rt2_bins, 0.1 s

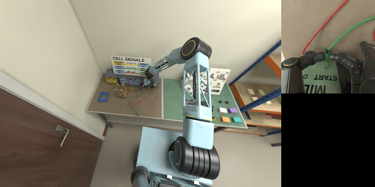R 727 249 42, 6 1 -100, -10 100 0, 5, tips 0 -19 157, 30 95 177, 0 10 159, -30 95 176. Camera 9 216 1009, 54 9 -84, 17 -98 0

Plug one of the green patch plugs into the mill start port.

0 130 128 128 128 128 130 255 128 128 128 128 128 128 128 128 128 128 128 128
